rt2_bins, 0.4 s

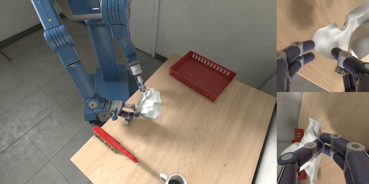R 575 187 54, 21 90 -38, 18 -41 -89, 0, tips 0 -6 146, 12 3 147, -12 3 148. L 425 241 69, 64 24 -73, 75 -1 66, 27, tips 0 23 146, 12 -21 147, -12 -21 146. Camera 997 153 799, -60 6 -80, 13 99 -2

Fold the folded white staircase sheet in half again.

0 128 128 128 128 128 128 255 128 128 128 128 128 128 128 128 128 123 149 166 129 164 167 126 128 139 128 128 117 128 128 117 128
